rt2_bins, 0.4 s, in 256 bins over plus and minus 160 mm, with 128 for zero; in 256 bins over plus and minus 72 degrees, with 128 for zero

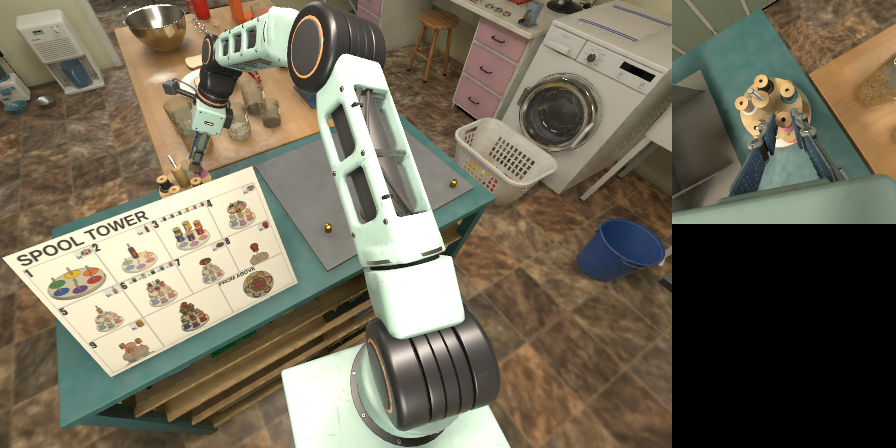R 662 278 152, 4 50 -86, 100 -7 1, 25. Base. Head -18 54. Camera -11 113 696, 56 -18 -81, -30 -95 0

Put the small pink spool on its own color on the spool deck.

0 128 128 113 128 128 128 223 128 128 128 128 128
